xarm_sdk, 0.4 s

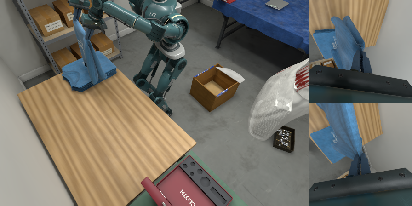R 561 -110 1240, 47 0 -88, 88 0 47, 6. L 566 106 1239, 47 -18 -87, 88 -1 48, 4. Base. Camera 747 1090 1871, -32 -51 -80, -85 53 0
right.set_servo_cartesian([560.7, -110.3, 1239.7, 151.8, -0.2, 89.9])
right.set_gripper_position(47)
left.set_servo_cartesian([566.0, 106.1, 1238.9, 151.2, 8.9, 84.7])
left.set_gripper_position(30)
base.move(0.0, 0.0, 0.0)

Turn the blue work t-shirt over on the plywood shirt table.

right.set_servo_cartesian([560.4, -109.7, 1240.1, 151.8, -0.2, 90.0])
right.set_gripper_position(53)
left.set_servo_cartesian([565.8, 106.7, 1239.1, 151.2, 9.0, 84.8])
left.set_gripper_position(0)
base.move(14.4, -58.3, 2.8)
